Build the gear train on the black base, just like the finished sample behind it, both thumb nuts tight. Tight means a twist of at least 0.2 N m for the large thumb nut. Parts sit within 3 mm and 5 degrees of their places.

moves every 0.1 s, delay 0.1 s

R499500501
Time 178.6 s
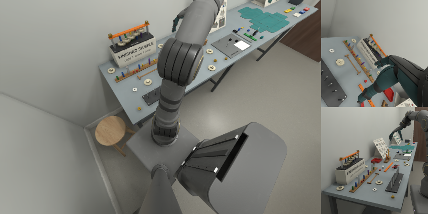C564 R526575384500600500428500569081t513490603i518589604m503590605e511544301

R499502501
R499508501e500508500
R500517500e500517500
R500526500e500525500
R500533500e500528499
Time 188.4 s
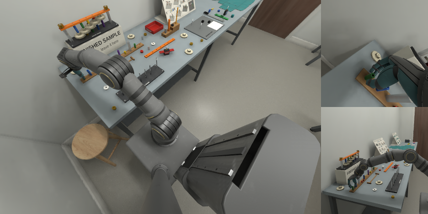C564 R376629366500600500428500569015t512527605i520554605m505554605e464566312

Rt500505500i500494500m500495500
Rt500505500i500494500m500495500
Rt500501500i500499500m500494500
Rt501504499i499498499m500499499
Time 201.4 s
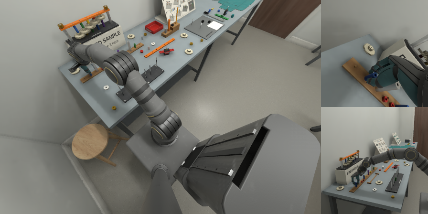C564 R385628375500600500428500569009t512528605i521549606m506550606e468564315

Rt501507497i499497498m499497498
Rt501512495i498495497m499495497
Rt501513495
R500496500
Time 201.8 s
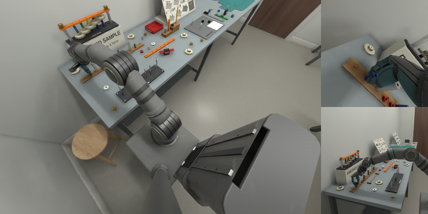C564 R385628375500600500428500569006t512530604i520548605m505549605e468564315

R500491500t502510497i499494498
R504478500500499500500m500494497
R512462500500497500500
R527455499500496500500
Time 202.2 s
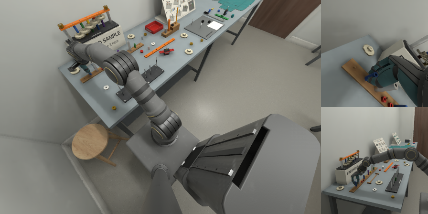C564 R385626374500600500428500569006t512530604i520548605m505549605e468563314

R545458497500495500500
R560468496500494500500
R570478495500494500500
R574484494499494500500
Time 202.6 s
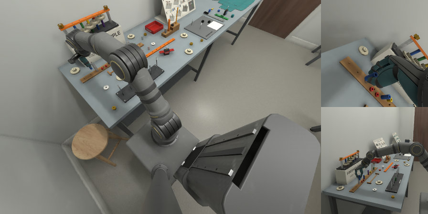C564 R398613374500600500424499565006t512530604i520548605m505549605e483552310

R576486494499494500500
R577487494499494499500
R577488495500494499500
R577488495500494499500
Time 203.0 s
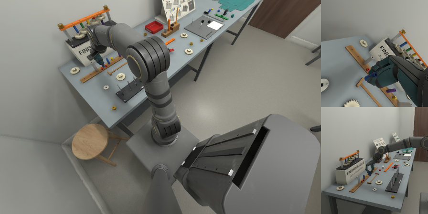C564 R421608372499600500420499560006t512530604i520548605m505549605e496544300

R577488495499494499500
R577488495499494500500
R576487495499494500500
R576487495499494500500
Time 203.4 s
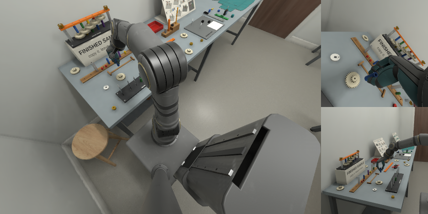C564 R444604370500600500416500555006t512530604i520548605m505549605e502542288

R576487495499494500500
R572494495499494500500
R563505496500494500500
R547514497
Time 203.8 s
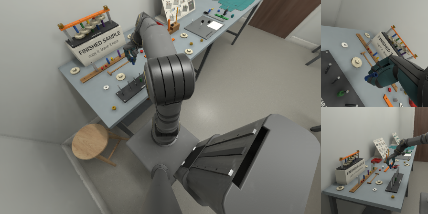C564 R467601369499600500413499550005t512530604i520548605m505549605e504541282

R528517498499497499500
R513514499
R505509500
hold
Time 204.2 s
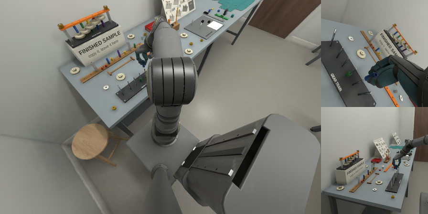C564 R476606368500600500411500547005t512530604i520548605m505549605e504541283

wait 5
R499500501
hold
hold
hold
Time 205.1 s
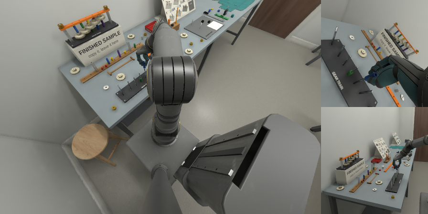C564 R476606368500600499411500547005t512530604i520548605m505549605e504541283

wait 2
R499501500501500500500
R499503500503500501500
R499505500
R499506500
R499507500
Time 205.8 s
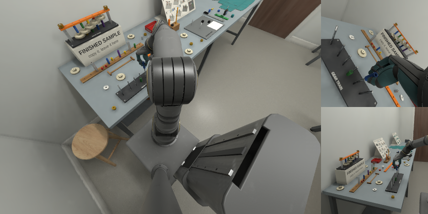C564 R476607368499600502411499546005t512530604i520548605m505549605e504541282

R499506501
R500506501m500496498
R500506500
R500505500
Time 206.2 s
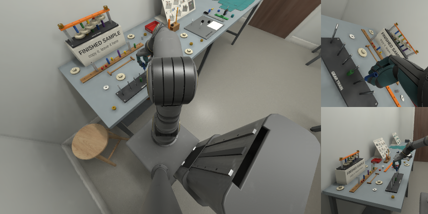C564 R476609368499600502411498546006t512530604i520548605m505549605e504541283

hold
hold
R500501501
hold
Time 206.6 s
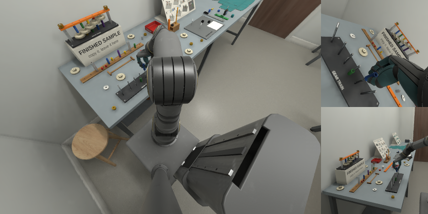C564 R476610368499600502411498546006t512530604i520548605m505549605e504541283

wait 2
R499516501
R499533501
R499546500
R500548500
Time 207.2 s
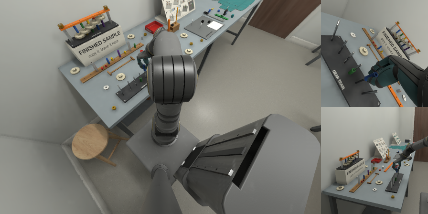C564 R476614368499600502411498546006t512530604i520548605m505549605e504541284

R500538500
R500525500
hold
hold
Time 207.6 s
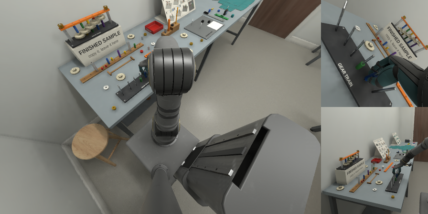C564 R476627368499600502411498546006t512530604i520547605m505549605e504542290

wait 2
R500500501
hold
Rt501508498i499496499m500497499
Rt500503500i500499500m500499500
R499499501t500499500i500501500m500501500
R499498501t500499500m500501500
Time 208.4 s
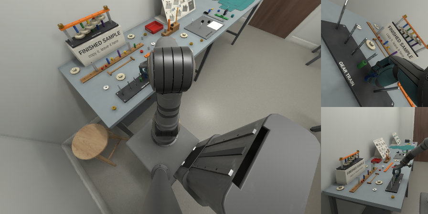C564 R476628368499600502411498547007t512529605i521548605m505550605e504542290

R499496500t500498499i500502499m500502499
R500487500t500498500i500503500m500503500
R500475500t501494500i500507500m500506500
R500460501t501491500i500509500m500508500
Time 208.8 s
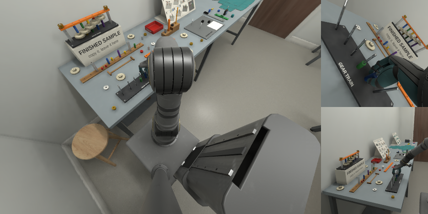C564 R476627368499600502411498547011t512527604i521550605m505551605e504542290

R497448501t501493500m500506500
R485446504500502500500i500505500
R469452506500504500500
R451467509500506500500
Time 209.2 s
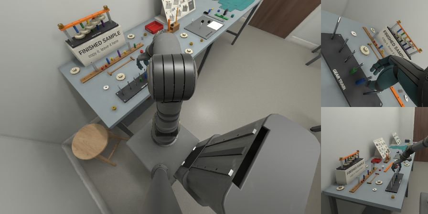C564 R474611369499600502412498547027t513520605i521559605m505559605e504541283

R437482512500506500500
R429492514499506500500
R425497514500506501500
R424498514500507501500
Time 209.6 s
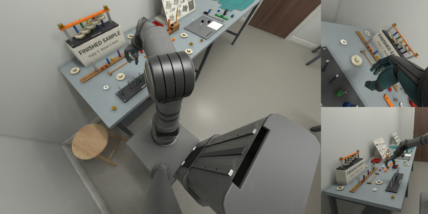C564 R459605372500600502415499552027t513519605i520559605m505559605e503541286

R424499514500507501500
R423499514500507501500
R423500514500506501500
R423500514500506501500
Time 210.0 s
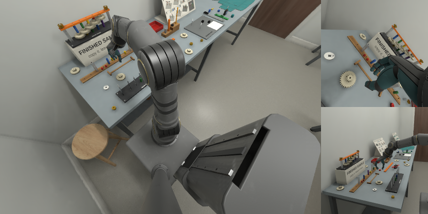C564 R433604376500600501419500559027t513519605i520560605m505559605e497544300

R423500514500506501500
R424500514500507500500e458528538
R425502514500507500500e453534534
R434511513501507500500
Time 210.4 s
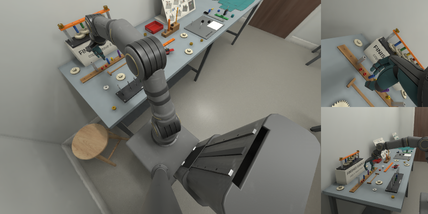C564 R412604380500600500422500563027t513519605i520560605m505559605e488549309

R445520511501506501500
R464523507
R481520504
R493512502
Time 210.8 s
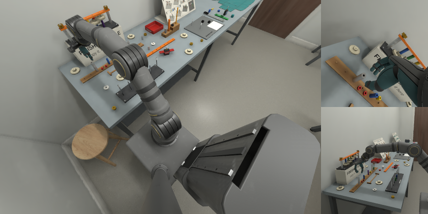C564 R394608383500600500427500568027t513519605i520560605m505559605e475560317

R498506501
R500503500500500500500
R500501500
hold
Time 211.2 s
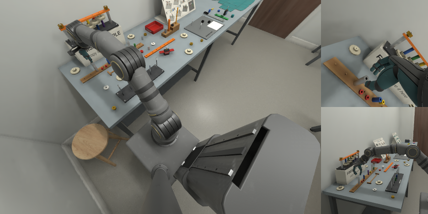C564 R392611384500600500427500569027t513519605i520560605m505559605e474561317

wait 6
R501499501
hold
hold
R501514500
R501529499
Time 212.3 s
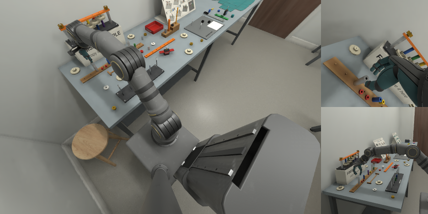C564 R393611384500600500427500569027t513519605i520560605m505559605e474561317

R501541499
R501543499
R501532500
hold
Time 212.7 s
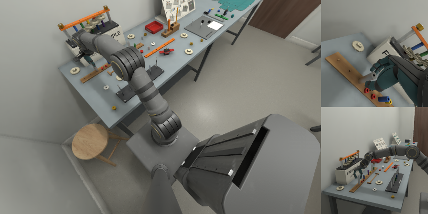C564 R393621383500600500427500569027t513519605i520560605m505559605e473562318

R501507500
hold
hold
hold
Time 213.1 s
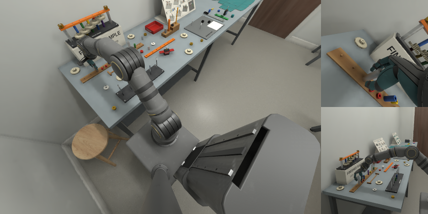C564 R393626383500600500427500569027t513519605i520560605m505559605e473563318

Rt500504500i499498500m500498500
Rt500506500i499496500m500496500
Ri500496500
Rt500505500i500496500m500496500
Rt500505500i500496500m500496500
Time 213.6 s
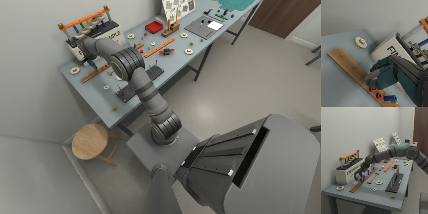C564 R393626383500600500427500569019t513524605i520556605m505555605e473563318

Ri500496500m500496500
Rt500505500i500496500m500496500
Rt500502499i500501500m500499500
Rt500506498i500499499m500499499
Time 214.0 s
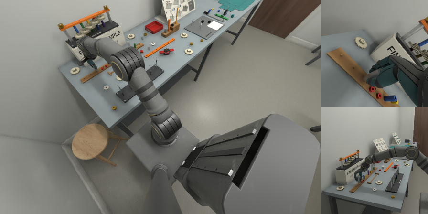C564 R393626383500600500427500569013t513527605i520553605m505552605e473563318

Rt501510496i499497498m500497498
Rt501509497i499495499
R500494500t500506498i499496499
R502487500
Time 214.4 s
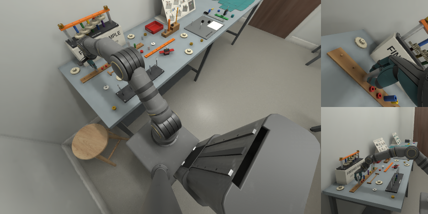C564 R393626383500600500427500569011t513529604i520554605m506552605e473563318

R511474501
R524464501
R542464502
R557470502
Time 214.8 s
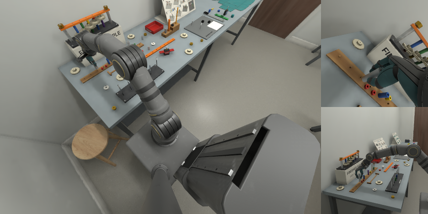C564 R397619383500600500427499569011t513529604i520553605m506552605e475560317

R566477502499499499500
R571481502t501507498
R572482502t501508498i499495499m500496499
R573482502500499500500t501509498
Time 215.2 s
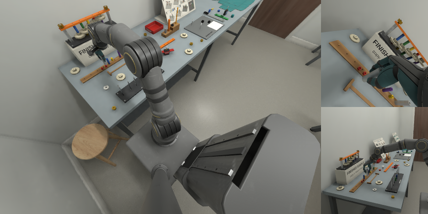C564 R419611384500600500427500568011t513529604i520553605m506552605e490549310

R573482502500499500500
R572482502t501509497
R572483502499499499500m499496498
R572483502
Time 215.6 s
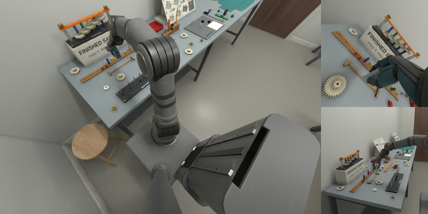C564 R438606385500600501426499568011t513529604i520553605m506552605e498545304

R573483503499499499500
R573483503
R573482503500498500500
R572482502
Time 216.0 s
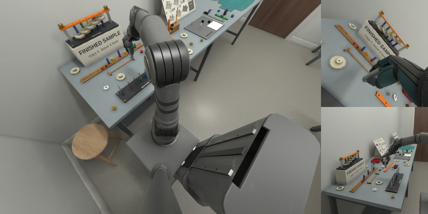C564 R463600385500600500426500567011t513529604i519553605m505552604e503543295

R572482502
R571484502
R564495502499499500500
R553506502
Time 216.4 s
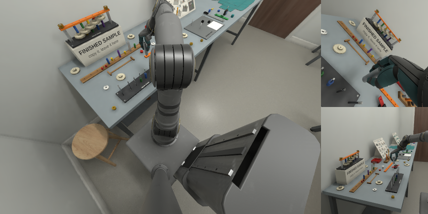C564 R485595386500600500425500566011t513529604i519553605m505552604e505542293

R535513501t500507498m500497499
R519514501t499505499i500496499m500498500
hold
R502505500500500499500
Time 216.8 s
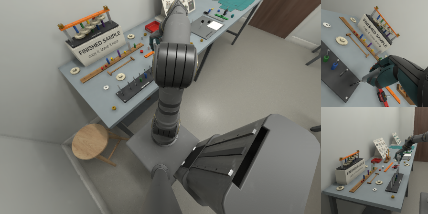C564 R493599386500600500424500565011t512529604i520553605m505552605e507542294

Rt500507498i500495499m500497499
R500501500
hold
hold
